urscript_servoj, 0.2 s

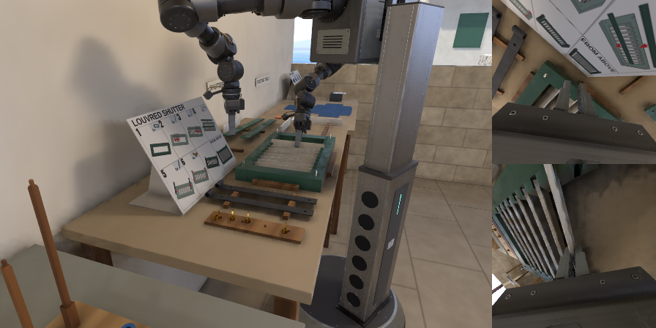R joints 57 11 -112 100 -36 -14 -46, 263 52 44, -28 50 -82, 40 -71 -57, 7. L joints 85 64 -123 134 -63 -26 32, 302 379 159, 0 0 -100, 84 -54 0, 15. Torso joints 942. Base. Camera -545 1032 446, 71 -60 -37, -65 -76 0
servoj([0.9952, 0.1973, -1.9629, 1.7415, -0.6339, -0.2479, -0.7942]) # right
rq_move(239) # right
servoj([1.4905, 1.1125, -2.1392, 2.3304, -1.1011, -0.4508, 0.5525]) # left
rq_move(220) # left
set_torso([0.942])
set_base([0.000, 0.000, 0.0000])

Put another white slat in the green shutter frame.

servoj([0.9690, 0.1758, -1.9695, 1.6988, -0.6176, -0.2499, -0.8161]) # right
rq_move(255) # right
servoj([1.4906, 1.1108, -2.1393, 2.3307, -1.1018, -0.4509, 0.5547]) # left
set_base([0.000, 0.000, -0.0003])
